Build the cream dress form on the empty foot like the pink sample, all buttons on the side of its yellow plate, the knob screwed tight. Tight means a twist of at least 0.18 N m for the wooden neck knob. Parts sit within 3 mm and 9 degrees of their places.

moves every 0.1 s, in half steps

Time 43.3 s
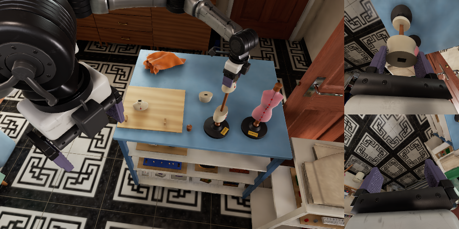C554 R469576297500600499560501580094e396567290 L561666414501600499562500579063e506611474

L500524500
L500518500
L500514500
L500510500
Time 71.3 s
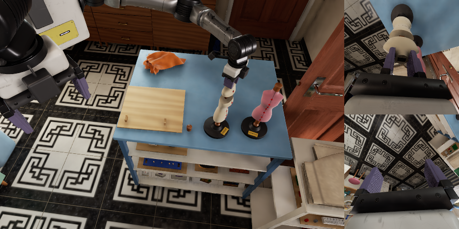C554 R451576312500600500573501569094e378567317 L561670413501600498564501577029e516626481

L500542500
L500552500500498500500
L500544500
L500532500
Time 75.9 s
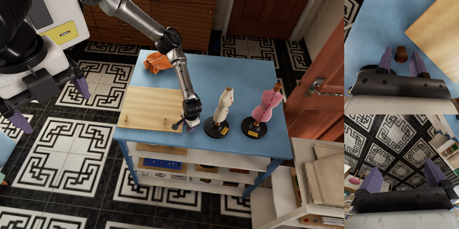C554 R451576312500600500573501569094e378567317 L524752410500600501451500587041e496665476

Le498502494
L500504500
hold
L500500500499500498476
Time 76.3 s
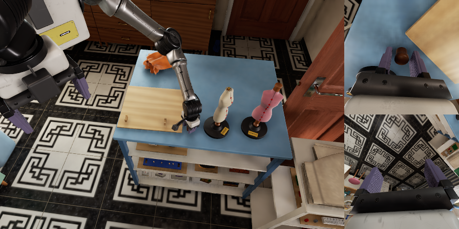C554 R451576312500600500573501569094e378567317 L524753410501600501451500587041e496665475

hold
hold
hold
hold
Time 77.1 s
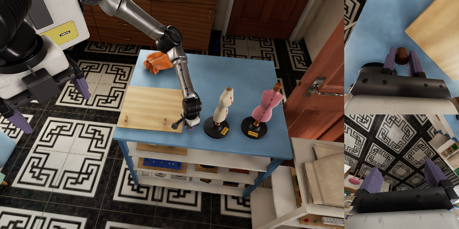C554 R451576312500600500573501569094e378567317 L524748410502600500451501587028e497664477

L506408500501492502500
L513400501501484502500
L519402501500474500500e526458526
L519416501500472500500e522462519
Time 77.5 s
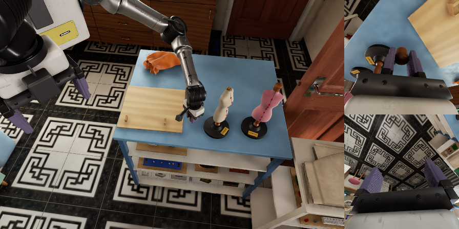C554 R451576312500600500573501569094e378567317 L527728410502600500440501580028e502656484

L515436500501476502500
L508462500501484502500
hold
hold
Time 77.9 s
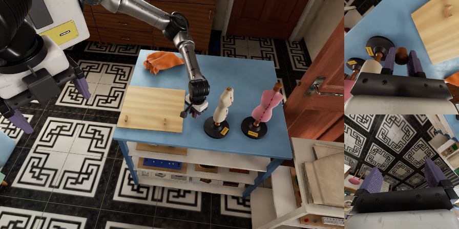C554 R451576312500600500573501569094e378567317 L529721411501600501433500574028e505652486

hold
L500500500
L504486501500494500500
L511464501500486500500
L519436501500476500500
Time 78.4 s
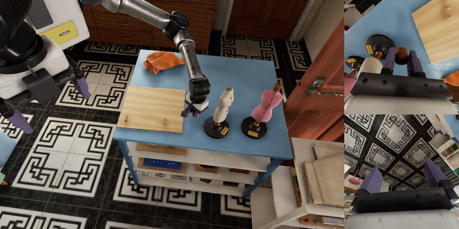C554 R451576312500600500573501569094e378567317 L530718411501600501429500571028e505651486

L523416500500468500500
L525404501500462500500
L525400501500460500500
L525400501500460500500
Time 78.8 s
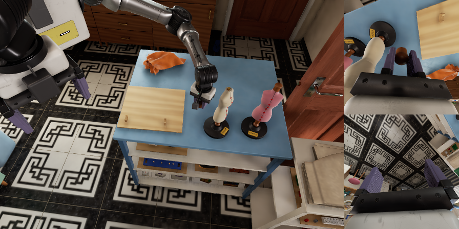C554 R451576312500600500573501569094e378567317 L534699411501600500414501551028e508645488

L525400501500460500500e518462499
L527402501500460500500e518460497
L530402502500460500500
L536416503500460500500
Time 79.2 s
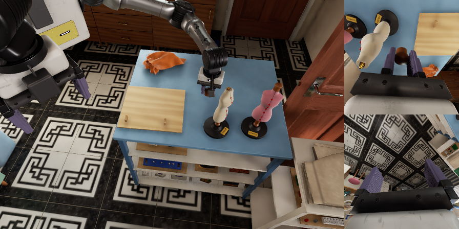C554 R451576312500600500573501569094e378567317 L540678411501600500403501524028e511638488

L546436502500462500500
L561460502501462502500
L576484504500460500500
L576500506502464499500
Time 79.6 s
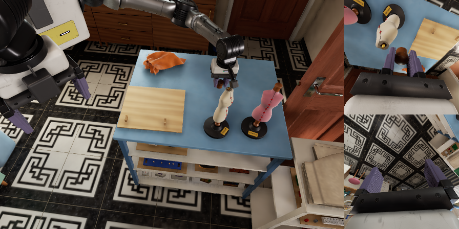C554 R451576312500600499573501569094e378567317 L552669412500600501400500496028e513634483

L563504503501472498500
L540504503499484498500
L517504502499492498500
hold
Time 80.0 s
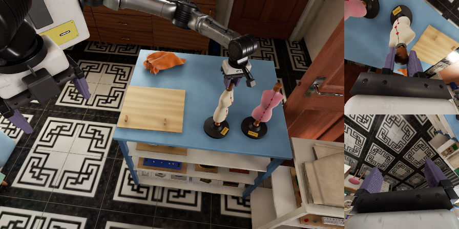C554 R451576312500600500573501569094e378567317 L562670413500600501402500482028e514633478

L500500500
hold
L500506500
L500514500
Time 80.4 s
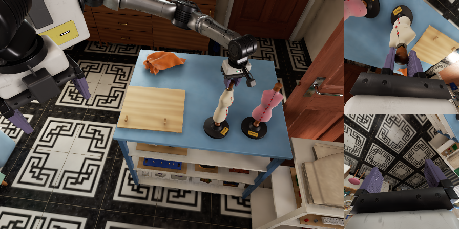C554 R451576312500600500573501569094e378567317 L562670413500600501402501481028e514633478

L500520500
L500520500
L500516500
hold
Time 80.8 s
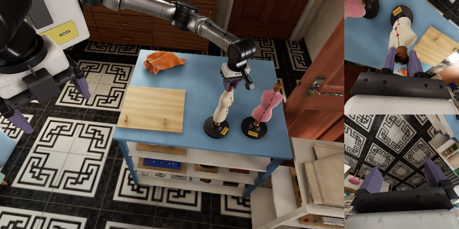C554 R451576312500600500573501569094e378567317 L562673413500600501402501481028e513635478

hold
hold
L500506500500546500500
L498506501500590500500
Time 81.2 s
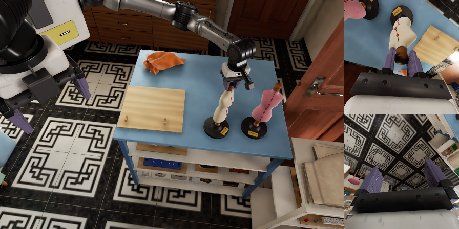C554 R451576312500600500573501569094e378567317 L562673413500600501400500492028e514634478

L498504501500612500500e504486507
L498504501500614500500e505484509
L500504500500616500500e504486505
L498504501500616500500e504490505
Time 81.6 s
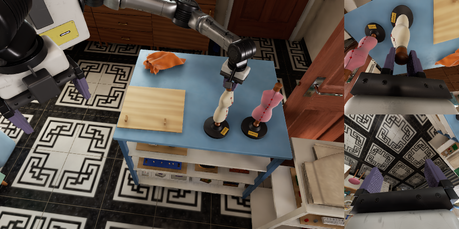C554 R451576312500600500573501569094e378567317 L562673413501600500425500566028e514632479

L498504501500616500500
L500504500500614500500
L500504500500614500500
L498504501500616500500
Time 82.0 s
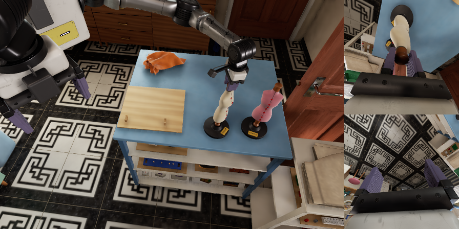C554 R451576312500600500573501569094e378567317 L562673413501600500495500600028e515630480

L499504502500616500500
L498504501500616500500e501488504
L500504500500616500500e502488501
L500504500500614500500e502490501
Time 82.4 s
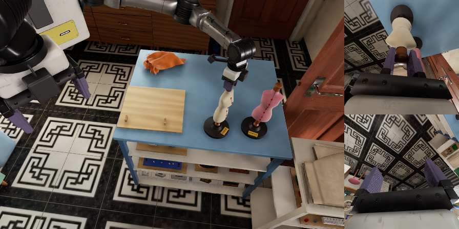C554 R451576312500600499573501569094e378567317 L562673413500600499570500572028e515628480

L498504501500614500500e502494501
L498504501500614500500e501494502
L498504501500614500500e501494502
L500504500500614500500e502494501
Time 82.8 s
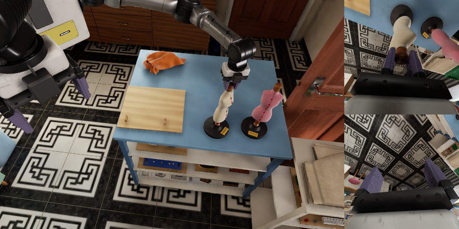C554 R451576312500600500573501569094e378567317 L562673413499600499600501499028e516626481

L498504501500616500500e502494501
L498504501499614498500e501494502
L498504501499614498500e501494502
L500504500500614500500e501494502
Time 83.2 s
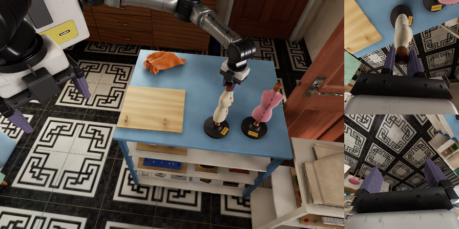C554 R451576312500600499573501569094e378566317 L562673413499600500568501427028e516625481

L500504500500614500500
L500504500499614498500
L500504500499614498500
L500504500500614500500
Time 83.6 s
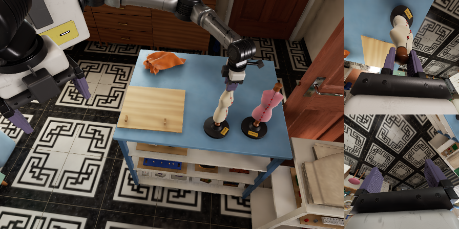C554 R451576312500600500573501569094e378567317 L562673413500600501494501400028e516624481

L498504501500612500500
L498504499500604500514
L498504501500568500500
L500504500500530500500
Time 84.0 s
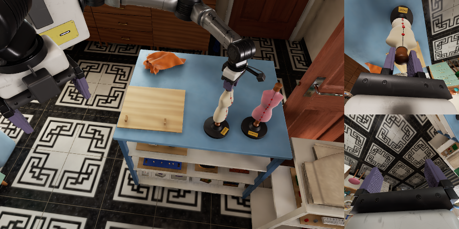C554 R451576312500600500573501569094e378567317 L562673413500600501433501426028e516624481

L500504500500508500500
hold
hold
hold
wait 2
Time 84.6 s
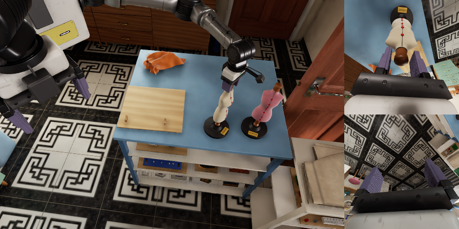C554 R451576312500600500573501569094e378567317 L562674413500600501430501429042e516624481

L500500500500454500500e500494500
L500500500500410500500e500496500
L500500500500388500500
L498500501500386500500
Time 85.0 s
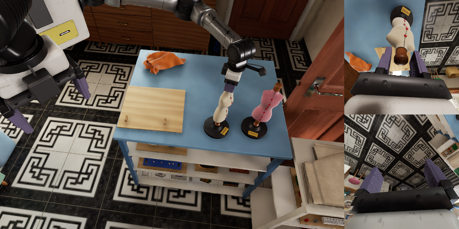C554 R451576312500600500573501569094e378567317 L562674413500600501473501404042e516623481

L498500501500386500500
L500500500500386500500
L500500500500386500500
L500500500500386500500e500502500
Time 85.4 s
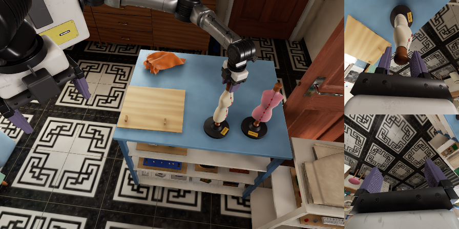C554 R451576312500600500573501569094e378567317 L562674413499600500552501414042e516625481

L500498500500386500500
L502498501500386500500
L500500500500386500500
L500502500500386500500
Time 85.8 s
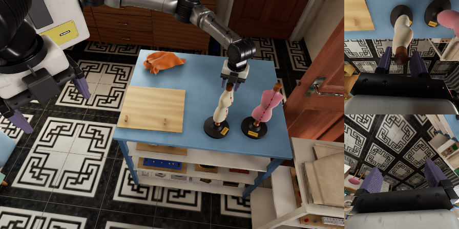C554 R451576312500600500573501569094e378567317 L562674413499600500598500479042e516626481

L500500500500386500500e500504500
L500500500500386500500e500502500
L500498500500386500500e500504500
L499500498500386500500e498506499
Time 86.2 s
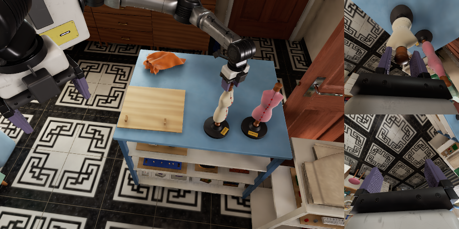C554 R451576312500600500573501569094e378567317 L562674413500600499582500557042e516627481

L500500500500386500500
L500498500500386500500
L500500500500386500500
L498502501500386500500
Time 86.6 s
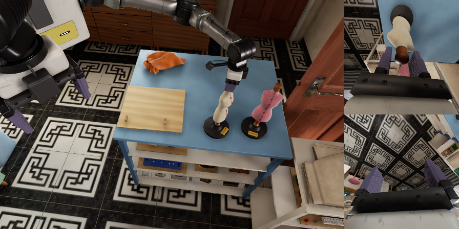C554 R451576312500600500573501569094e378567317 L561674413501600500515500599042e515629480

L500500500500386500500
L500500500500386500500e498506499
L500500500500386500500e498504499
L500500500500386500500e498506499
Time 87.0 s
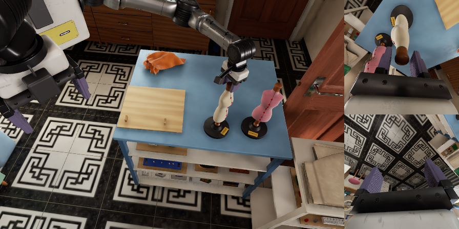C554 R451576312500600500573501569094e378567317 L561674413501600500439500579042e514631480

L500500500500386500500
L500500500500386500500
L500498500500388500500
L500500500500396500475
